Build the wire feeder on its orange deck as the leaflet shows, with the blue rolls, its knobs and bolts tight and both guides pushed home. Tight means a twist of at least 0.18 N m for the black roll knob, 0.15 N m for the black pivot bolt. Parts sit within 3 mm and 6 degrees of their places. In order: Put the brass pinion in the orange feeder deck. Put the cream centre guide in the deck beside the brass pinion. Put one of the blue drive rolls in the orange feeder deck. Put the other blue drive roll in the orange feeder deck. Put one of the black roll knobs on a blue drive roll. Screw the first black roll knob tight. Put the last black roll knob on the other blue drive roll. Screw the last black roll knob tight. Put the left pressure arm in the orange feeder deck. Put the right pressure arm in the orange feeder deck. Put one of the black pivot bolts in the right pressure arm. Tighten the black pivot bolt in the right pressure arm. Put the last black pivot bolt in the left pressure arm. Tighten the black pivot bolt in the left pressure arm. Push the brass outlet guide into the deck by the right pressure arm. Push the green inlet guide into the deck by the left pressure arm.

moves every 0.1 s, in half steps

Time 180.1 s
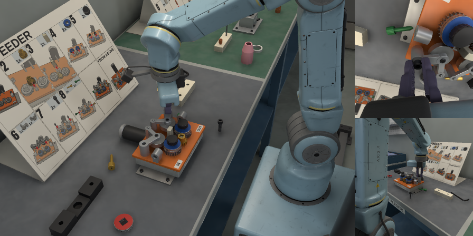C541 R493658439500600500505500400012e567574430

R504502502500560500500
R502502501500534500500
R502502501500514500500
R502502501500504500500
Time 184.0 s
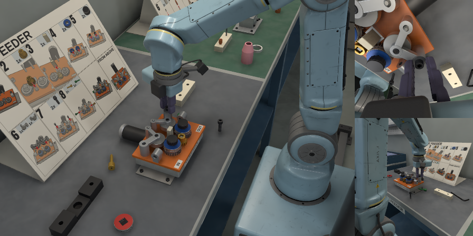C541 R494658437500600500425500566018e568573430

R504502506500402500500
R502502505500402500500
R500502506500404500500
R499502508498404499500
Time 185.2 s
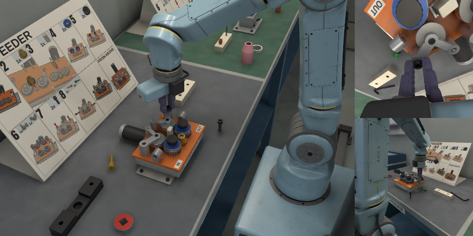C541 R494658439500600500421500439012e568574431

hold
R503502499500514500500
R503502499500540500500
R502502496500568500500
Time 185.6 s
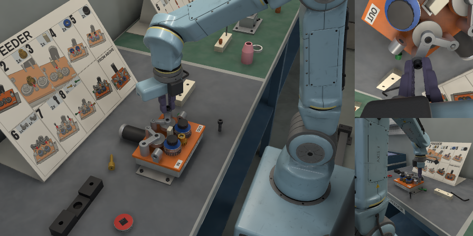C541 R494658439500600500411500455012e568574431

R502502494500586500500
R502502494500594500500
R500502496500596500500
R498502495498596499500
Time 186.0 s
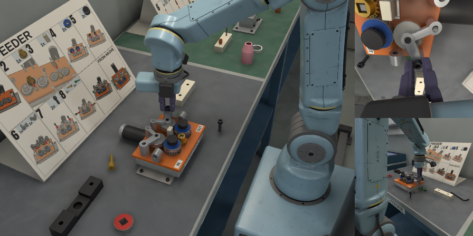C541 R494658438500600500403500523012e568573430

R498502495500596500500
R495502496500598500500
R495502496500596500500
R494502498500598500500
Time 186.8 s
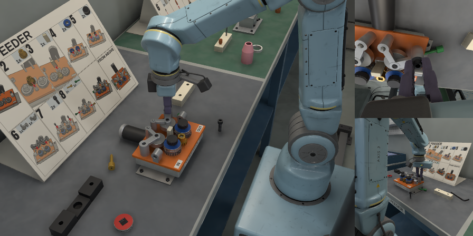C541 R493658436500600500512500599012e567574430

R494502504500600500500
R494502504500602500500
R496504505500600500500
R495504507500600500500
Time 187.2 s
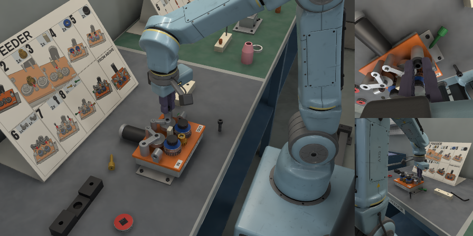C541 R492658437500600500577500564012e566574430

R497504507498600499500
R499504508498598499500
R500504506500600500500
R501504507500600500500
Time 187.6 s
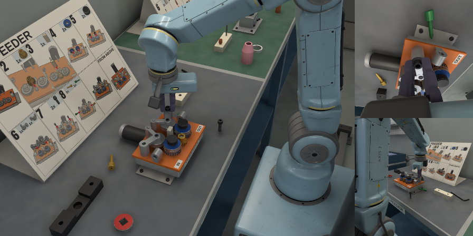C541 R491658438500600500600500495012e566574430

R502504505500600500500
R504504506500600500500
R504504506500600500500
R505504504498600499500
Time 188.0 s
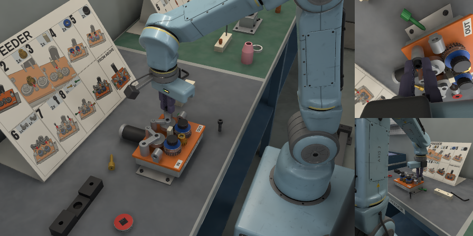C541 R492658439500600500570500429012e566574430

R505504504498600499500
R506504502501600498500
R506504502501596498500
R504504502500574500500
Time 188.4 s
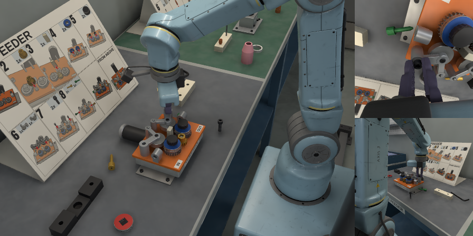C541 R493658439500600500506500400012e566574430

R502504501500546500500
R502504501500522500500
hold
R500504500500502500500
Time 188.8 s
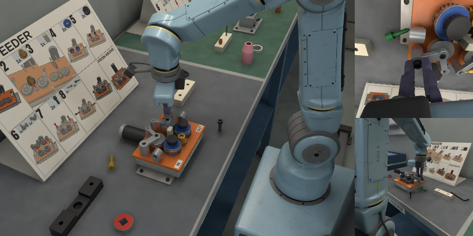C541 R493658439500600500491500400012e567574430

hold
R500500500
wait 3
R500500500500500500514
R500500500500500500506
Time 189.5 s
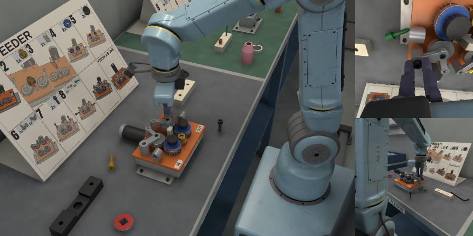C541 R493658439500600500491500400013e567574430

hold
hold
hold
R499500502500480500500
R496502505500452500500
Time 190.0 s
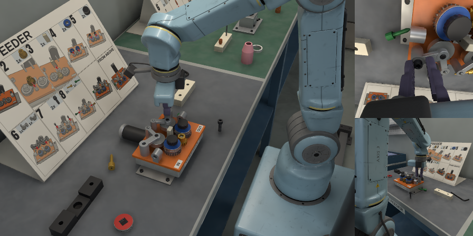C541 R493658439500600500496500400018e567574430

R494502504500426500500
R494504500500412500500
R494504498500404500500
R493504495500400500500
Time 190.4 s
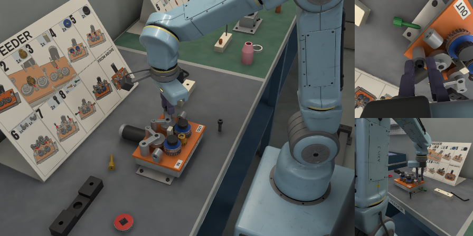C541 R492658440500600500556500417018e566574430

R493504495500398500500
R496504494500398500500
R497502492500398500500
R499502493500398500500
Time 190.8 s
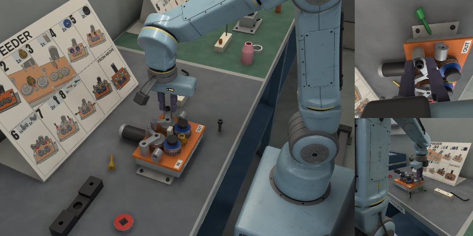C541 R491658439500600500598500479018e565574430

R499502493500398500500
R501502492500398500500
R501504492500396500500
R505504493500396500500
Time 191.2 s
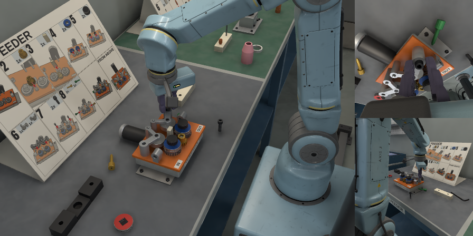C541 R491658437500600500584500554018e565574430

R505504493500400500500
R507502494500402500500
R507502494500400500500
R508502497500402500500
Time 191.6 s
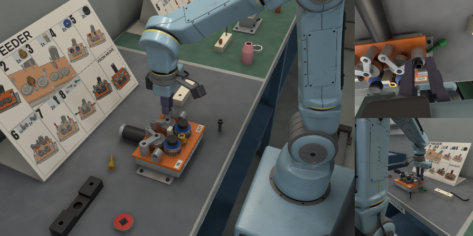C541 R492658436500600500525500597018e566574430

R507502499500402500500
R506502500500402500500
R508502501500402500500
R507502503500404500500
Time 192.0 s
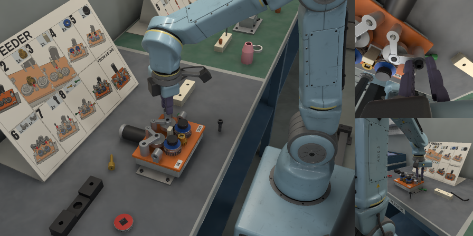C541 R493658436500600500453500588018e568574430

R507502505500402500500
R504502506500402500500
R504502506500406500500
R501502507500404500500
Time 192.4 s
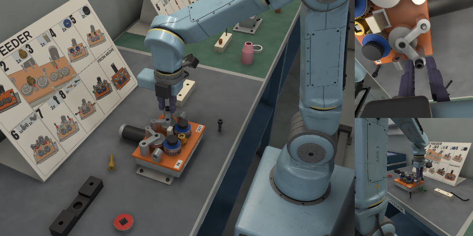C541 R495658437500600500406500534018e569573430

R501502509500404500500
R499502508498406499500
R498502506498428499500
R496502500500456500482
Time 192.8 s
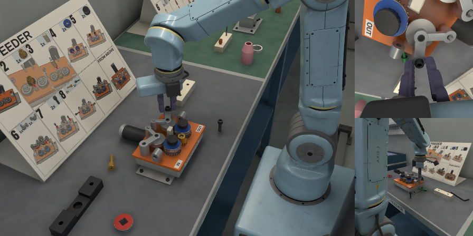C541 R495658439500600500404500471017e568573431

R496502498500478500500
hold
hold
R502502501500504500500
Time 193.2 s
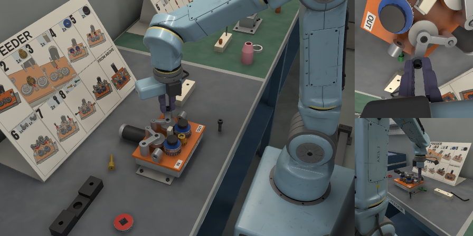C541 R494658439500600500408500461012e568574431

R501502498500526500500
R501502498500554500500
R502502496500576500500
R500502496500590500500
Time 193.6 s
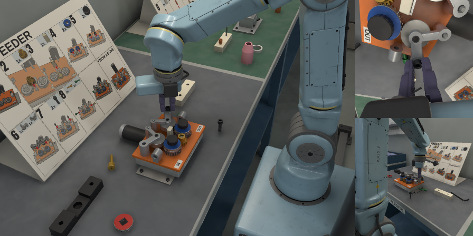C541 R494658438500600500400500494012e568573431

R500502496500598500500
R498502495500598500500
R497502497500598500500
R497502497500596500500
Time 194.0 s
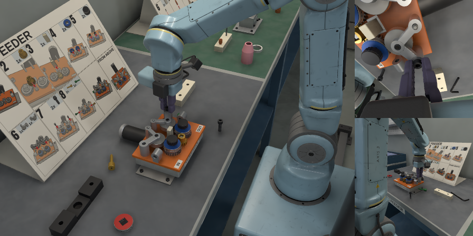C541 R494658437500600500422500562012e568573430

R494502498500596500500
R494502498498598499500
R494502500500600500500
R496504500500600500500
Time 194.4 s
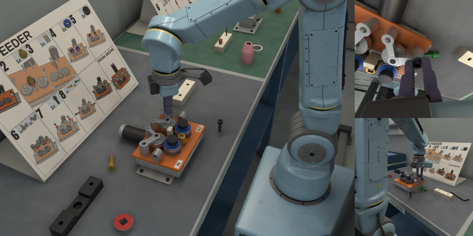C541 R493658436500600500484500599012e567574430

R495502502500598500500
R496504505500600500500
R496504509501602498500
R499504513501596498500
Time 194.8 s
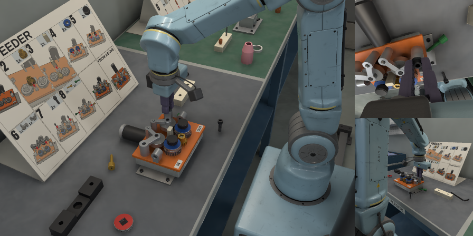C541 R492658437500600500555500583012e566574430

R504504517503586499500
R509504521503574497500
R512504522503566497500
R515504521504560495500
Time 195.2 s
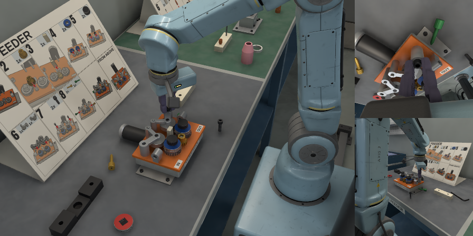C541 R491658437500600500591500541011e566574430

R520504519504558495500
R523504518505556493500
R524504514503558493500
R524504510501558492500
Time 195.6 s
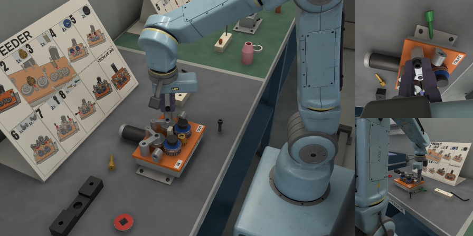C541 R491658438500600500600500499011e566574430

R525504508501558492500
R524504504501558492500
R524504499500558494500
R524504495499558493500
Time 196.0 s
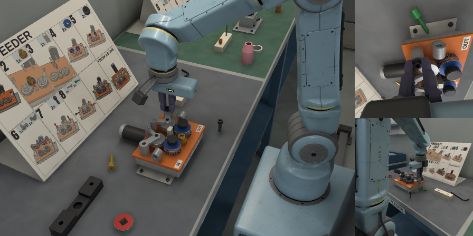C541 R491658439500600500591500458011e566574430

R523504492499558493500
R522504488497558492500
R521504485497558492500
R520504482496556494500
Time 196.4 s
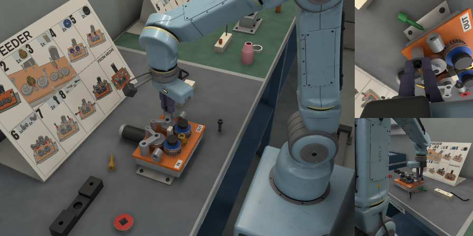C541 R492658439500600500565500424012e566574430

R519504480496558494500
R516504476496558494500
R515504474493556495500
R515504474493544495500
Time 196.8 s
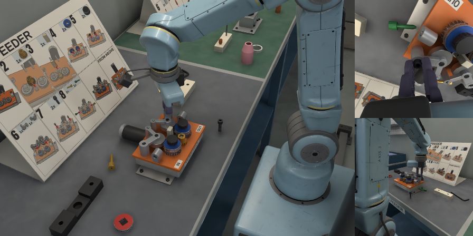C541 R492658439500600500527500404012e567574430

R513504473493522495500
hold
hold
R512504466
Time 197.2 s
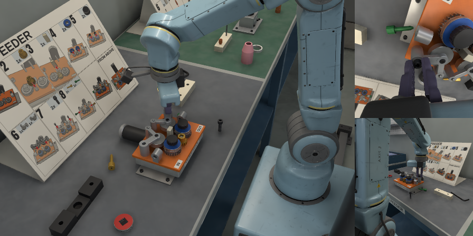C541 R492658439500600500516500401011e567574430

R514504460493500495500
R513504458493510495500
R511504457493522497500
R511504457491528496500
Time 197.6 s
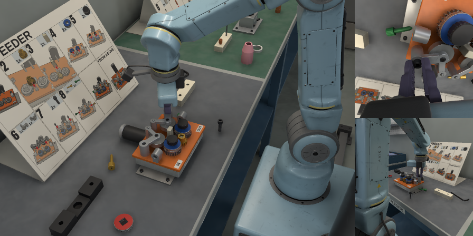C541 R492658439500600501504501400011e567574430

R510504456491528496500
R508504454491526496500
R507504453491526496500
R507504453490528498500
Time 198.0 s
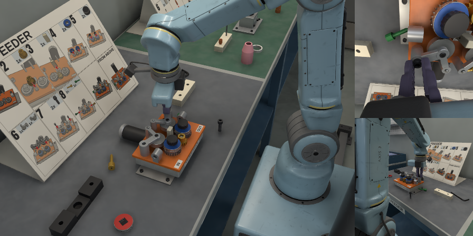C541 R493658439500600501483501401011e567574430

R505504452490526498500
R503504451488514497500
hold
R500504452489500500500
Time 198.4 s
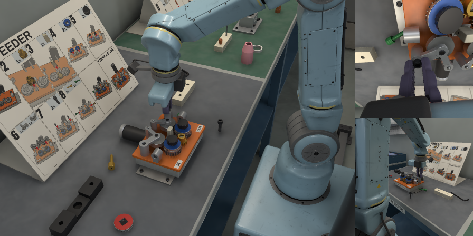C541 R493658439500600501473501404011e567574430

hold
hold
R501504477494498500514
R502502496496496498506
